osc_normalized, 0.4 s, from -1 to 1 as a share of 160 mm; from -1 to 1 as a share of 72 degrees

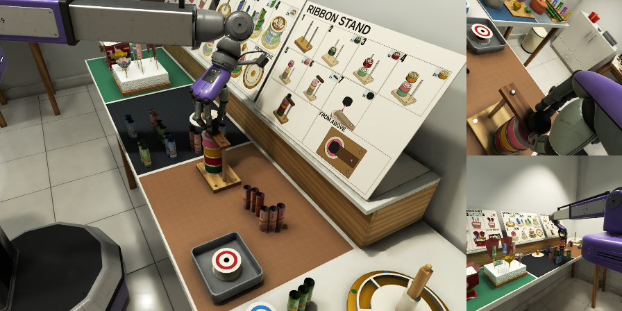R 646 -291 160, 0 0 -100, -88 -48 0, 29, tips 14 25 122, 24 69 123, 6 69 123, -8 27 65, -17 31 57. Base. Camera 444 -988 616, 27 74 -61, 94 -35 0

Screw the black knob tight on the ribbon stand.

[0.003, -0.001, -0.003, 0.002, -0.003, 0.528, 0.13, 0.002, -0.037, 0.001, 0.000, 0.042, 0.000, 0.000, 0.041, 0.001, -0.003, 0.011, 0.059, -0.005, 0.004, 0.047, 0.000, 0.000, 0.000]
